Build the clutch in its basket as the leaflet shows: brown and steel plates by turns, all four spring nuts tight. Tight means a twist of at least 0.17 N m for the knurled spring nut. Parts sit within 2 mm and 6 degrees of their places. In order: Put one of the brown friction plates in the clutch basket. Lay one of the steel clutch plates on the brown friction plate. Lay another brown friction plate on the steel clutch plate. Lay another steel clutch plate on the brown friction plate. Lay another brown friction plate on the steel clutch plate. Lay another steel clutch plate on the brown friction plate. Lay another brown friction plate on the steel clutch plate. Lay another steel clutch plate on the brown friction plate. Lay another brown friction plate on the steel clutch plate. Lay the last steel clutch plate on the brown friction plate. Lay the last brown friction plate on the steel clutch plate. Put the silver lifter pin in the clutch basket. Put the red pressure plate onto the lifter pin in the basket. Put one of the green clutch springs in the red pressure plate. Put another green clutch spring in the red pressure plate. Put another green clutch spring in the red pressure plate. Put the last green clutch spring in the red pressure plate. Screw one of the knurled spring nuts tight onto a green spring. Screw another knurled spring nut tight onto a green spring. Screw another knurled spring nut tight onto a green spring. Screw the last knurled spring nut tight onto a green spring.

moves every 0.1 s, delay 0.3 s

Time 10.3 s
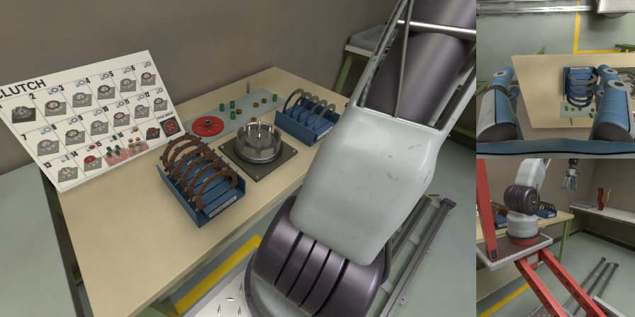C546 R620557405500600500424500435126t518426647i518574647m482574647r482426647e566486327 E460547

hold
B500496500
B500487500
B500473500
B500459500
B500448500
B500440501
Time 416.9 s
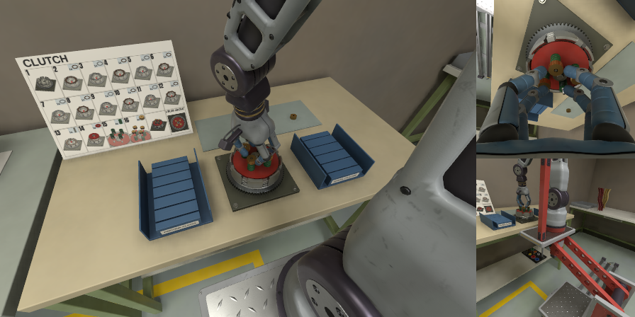C549 R516597343511597519413500550026t519479647i518521646m482521646r482479647e540466274 E481549

R496500500500461500500
R496500499500461500500
R496500499500461500500
R496500498500461500500
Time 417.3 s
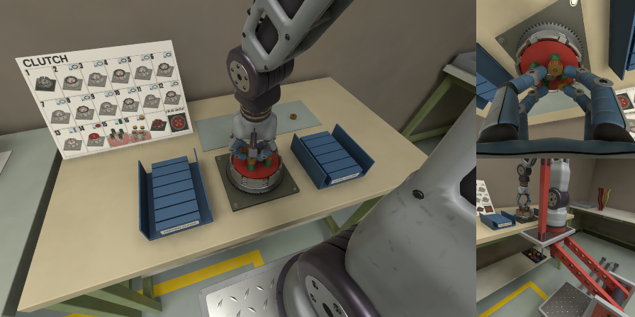C549 R514597344499597522400500498026t519479647i518521646m482521646r482479647e542466272 E481549

R496501498500461500500
R497501497500460500500
R497502497500459500500t500502500i500499500m500499500r500502500
R497503496500459500500t500506500i500496500m500495500r500505500
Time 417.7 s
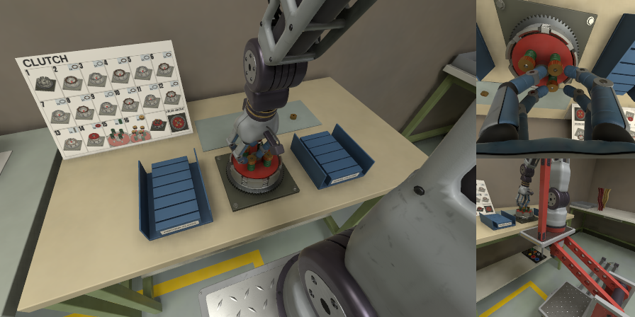C549 R512597343487597518419500442026t519479647i518521646m482521646r482479647e542466273 E481549

R498503496500462500500r500506500
R499502497500475500500t500501499i500495500m500495500
R499501498500489500500t500507497i500493498m500494498r500507497
Rt500519491i500476489m500478489r500523488
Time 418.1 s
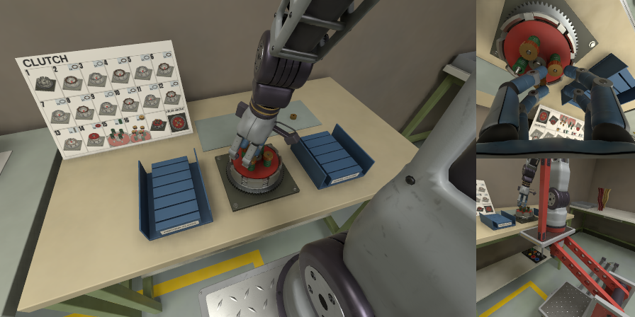C549 R510598341480597510456500410023t519481647i518520646m482520646r482481647e542466275 E481549

Rt500530485i500464479m500466479r500535478
R500500500t500531484i500463477m500469480r500530480
R500500501500507500500t500529485i500464479m500475485r500524485
R501500502500521500500t499528486i500465480m500477486r500523486
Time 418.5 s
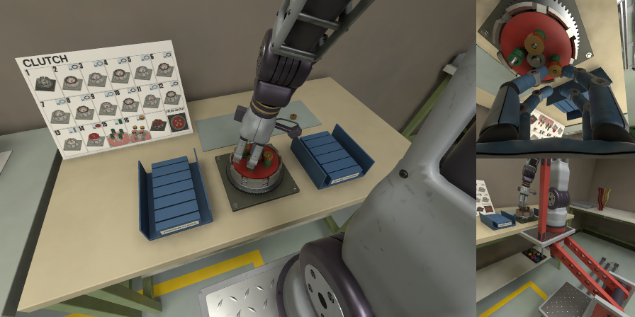C549 R510599340478597505477500403018t519482646i518517646m482506642r482495642e541467277 E481549

R502500503500533500500t499527486i500466481m500478487r500522487
R502500503500538500500t500526487i500467482m500479488r500521488
R502500503500539500500t500525488i500468483r500520489
R503500502500539500500i500469484m500480489r500519489
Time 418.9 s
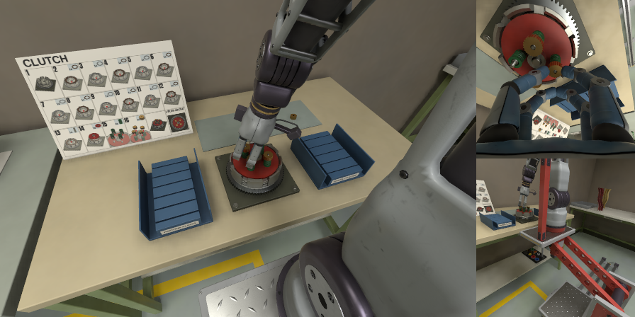C549 R510599341480597509460500408017t518483646i518516646m482506642r482496641e542466276 E481549

R504500502500539500500
R504500502500538500500t501524488m500481489r500519489
R504500501500537500500t501524489i500470485r500518490
R504500500500538500500m500481490
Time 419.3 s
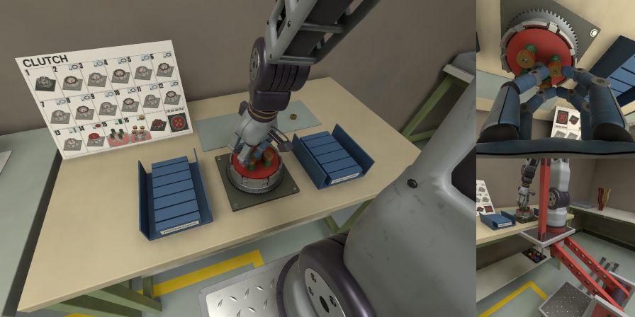C549 R512599343487597518419500442017t518483646i518516646m482506642r482496642e542466273 E481549

R505500500500539500500
R505500499500540500500
R505500498500543500500
R505500497500547500500t500522490i500471486m500483491r500517491
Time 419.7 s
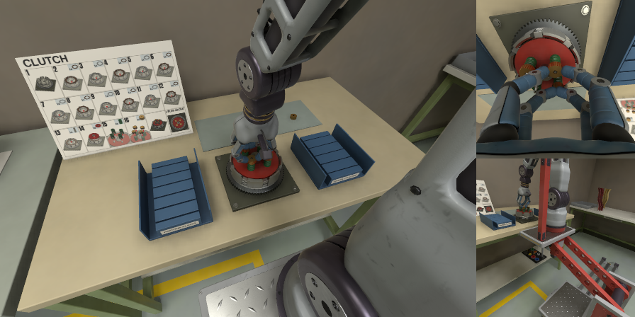C549 R513599344496597522401500483017t518483646i518517646m482506642r482496642e541466273 E481549

R505500496500551500500t500521490i500472486m500484491r500516491
R504500495500556500500t500521491i500472487r500515492
R504500494499560500500t500520491i500473487m500485492
R503500493499563500500
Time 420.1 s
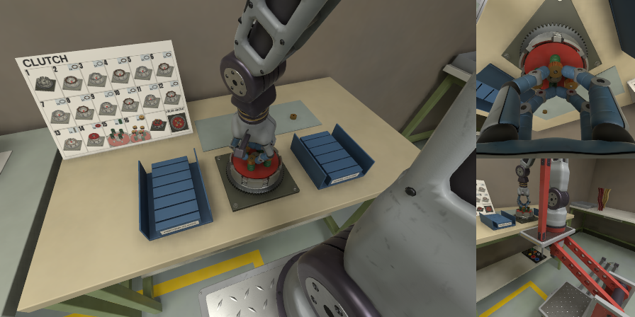C549 R516599343511597520413499549017t518484646i518517646m482506642r482495642e539466276 E481549

R502500492499564500500i499474488m500486493r500514493
R500500492500564500500t501519492i499474488r500513493
R499500492500563500500t501518492i499474488m500487493
R497501493499563500500i499474488
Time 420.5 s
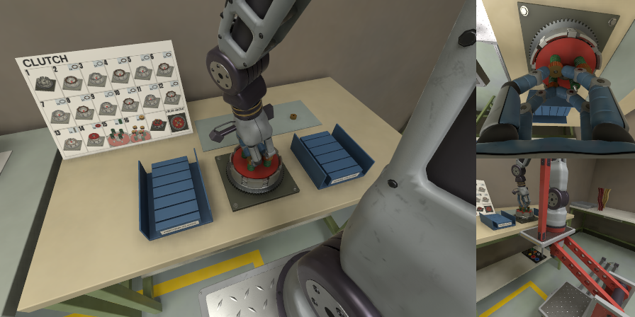C549 R518599340522597505478499598017t518484646i518517646m482506642r482495642e535468282 E481549

R496501494499563500500t500517493i499475489m500488494r500512494
R495501495500563500500t500516493i499475489
R494501496500563500500i499475489r500511494
R493501498500563500500i499476489m500489494
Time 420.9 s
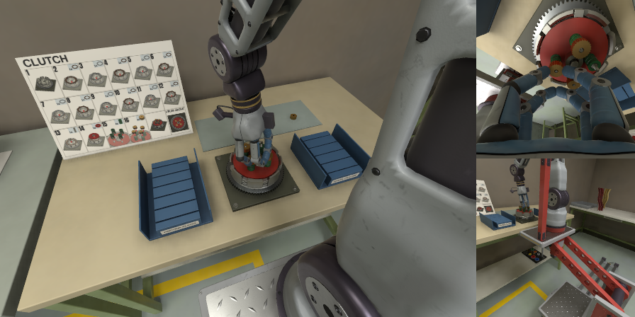C549 R517599337518598486562500579018t519485646i518518646m482506642r482495642e534469288 E481549

R493501499499563500500
R493501501500563500500
R493501503500563500500
R494501504500563500500
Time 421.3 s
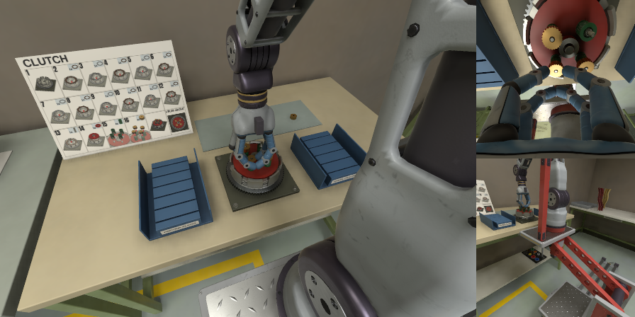C549 R514599336503598478599500514018t519484646i518518646m482506642r482495642e536469289 E481549

R496501504500561501500t500512495i499482493m500491496r500509496
R497501504500552501500t500504499i500494499m500497499r500503499
R498500503500537500500t500500499i500501500m500501500r500499500
R499499500500507500500t500500499
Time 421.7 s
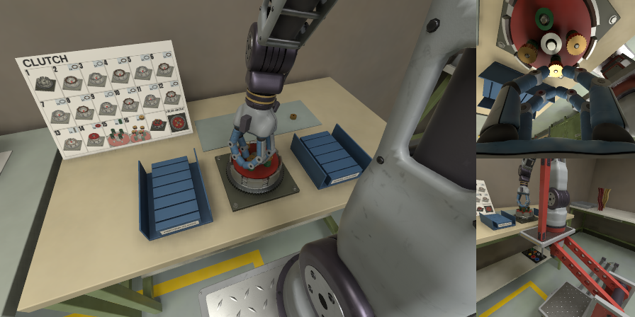C549 R511599337484597485566499425018t519484647i518518646m482506642r482495642e539468285 E481549

R501498496500477500500i500501500m500501500r500499500
R503498495500454500500t500501500i500501500
R504497495500442500500t500498500i500503500m500503500r500497500
R505499496500437500500
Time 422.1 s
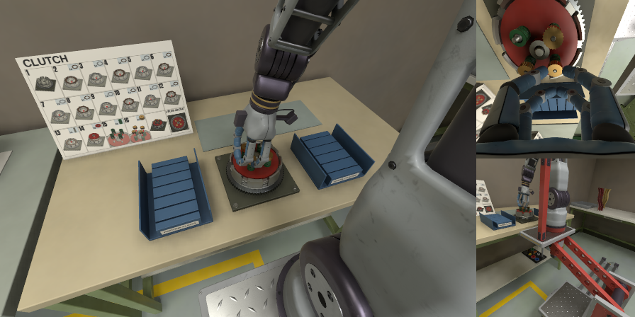C549 R510599338479597492533500405022t519481647i518518646m482508643r482494643e540467282 E481549

R507500497500437500500i500501500m500504500r500496500
R507500499500437500500m500507502r500492502
R507499500500437500500m500508503r500491503
R507500502500437500500m500507503r500492503
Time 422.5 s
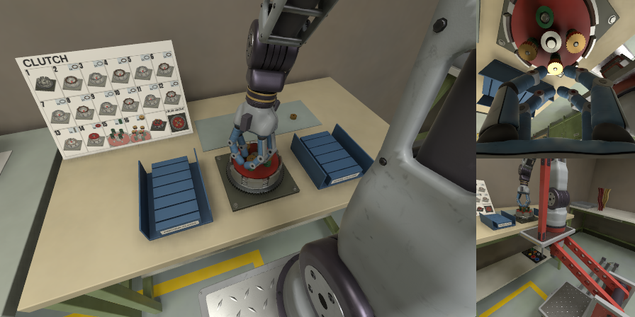C549 R512598336492597479592500462026t519479647i518521646m482510643r482491643e538468287 E481549

R507500503500437500500m500505502r500494502
R506500504500437500500
R505499505500437500500r500498501
R503500506500437500500
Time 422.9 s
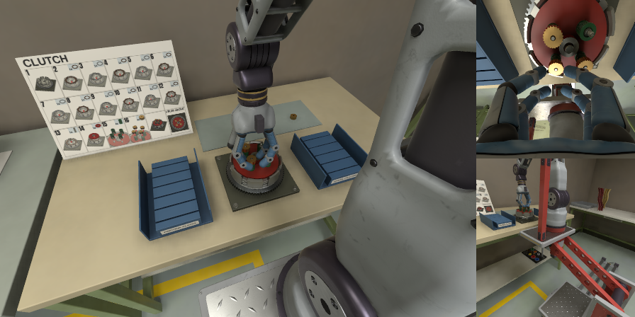C549 R516598336511597480588500547026t519479647i518521646m482518646r482482645e535469288 E481549

R501500507500437500500m500501500
R500500507500438500500
R499500508500438500500
R498500507500437500500
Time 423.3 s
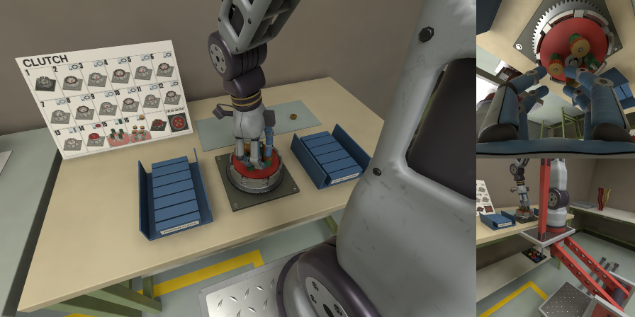C549 R518598338521597493531500595026t519479647i518521646m482520646r482480646e535468285 E481549

R496500505500438500500
R495500504501442500500
R496500503500447500500
R496500502500452500500
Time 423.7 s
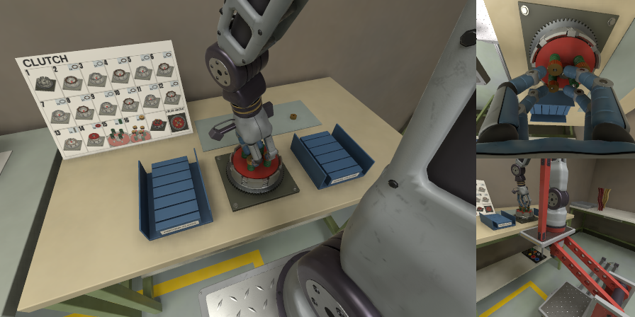C549 R517598342519597512447500585026t519479647i518521646m482521646r482480647e537467279 E481549

R495500501500457500500
R495500500500459500500
R496499500500460500500
R496500499500461500500
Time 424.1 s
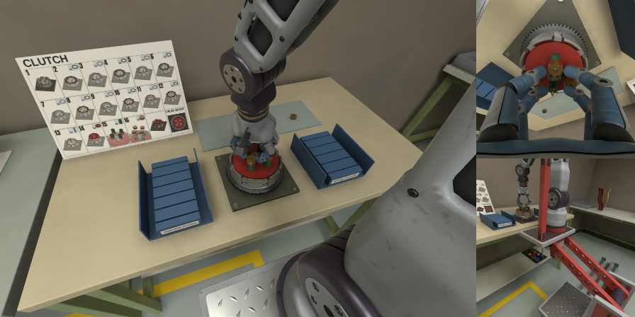C549 R515598344504597522402500518026t519479647i518521646m482521646r482480647e541466273 E481549

R496500498500462500500
R496500498500461500500
R496500498500460500500
R496502497500459500500
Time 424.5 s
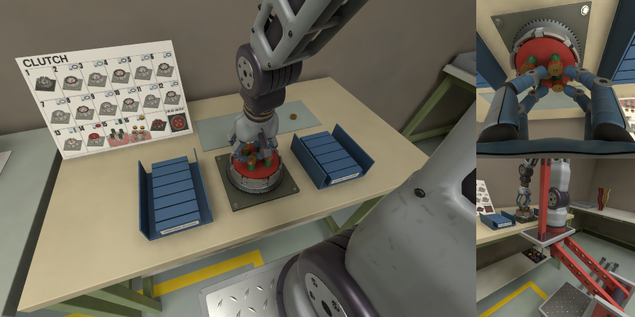C549 R513598343492597521407500464026t519479647i518521646m482521646r482480647e542466272 E481549

R497502497500459500500t500502500m500499500r500502500
R497503496500460500500t500505500i500496500m500495500r500505500
R498503497500464500500
R499503498500476500500t499500500m500495500r500505500
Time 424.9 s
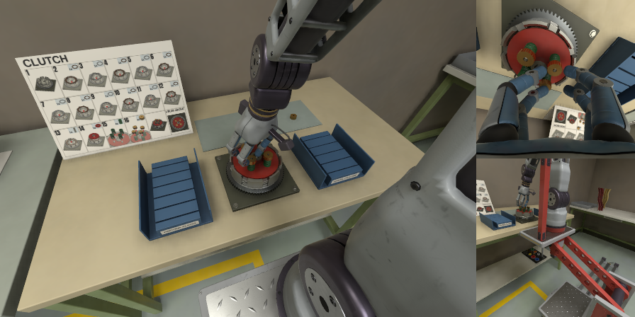C549 R511598342482597514439500420026t519479647i518521646m482521646r482480647e542466275 E481549

R500501499t500502499i500500501m500499500r500501500
R500500499t500515494i500481492m500482492r500519492
Rt500528486i500464480m500466480r500534479
Rt500533481i500456471m500460472r500540472
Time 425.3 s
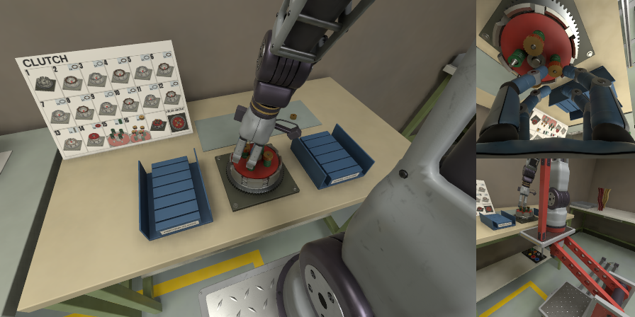C549 R510599341478597505477500403022t518481647i518519646m482516647r482485647e541467278 E481549

R501500501500510500500t500535479i500455468m500466474r500533474
R501500502500528500500t500536479i500454467m500465474r500534474
R502499503500541500500
R503500503500543500500
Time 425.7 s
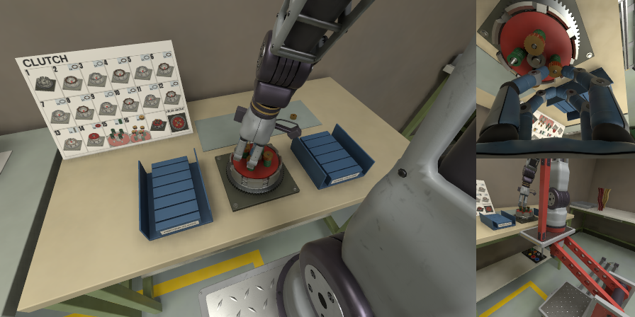C549 R510599341478597505477500403017t519483646i518516646m482505642r482496642e541467278 E481549

R503500503500541500500t500536478r500535473
R503500502500540500500
R504500501500539500500
R504500501500538500500
